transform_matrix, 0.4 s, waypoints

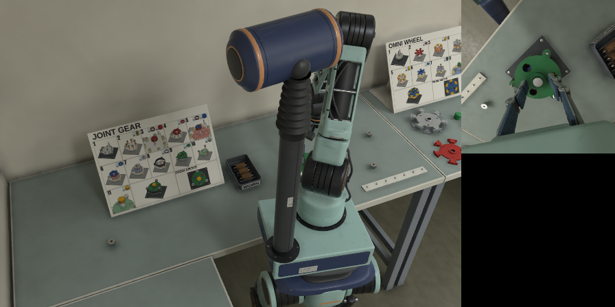R 365 -89 111, 1 -1 -100, 26 97 0, 52. Base. Camera -778 364 1224, 73 -10 -67, -16 -99 -2
matrix: -0.966 0.260 0.008 0.365 0.260 0.966 -0.007 -0.089 -0.009 -0.004 -1.000 0.111; gripper: 0.052
base: 0.000 0.000 0.000

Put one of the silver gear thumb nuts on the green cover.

matrix: -0.993 0.119 0.011 0.348 0.119 0.993 -0.005 -0.019 -0.012 -0.004 -1.000 0.136
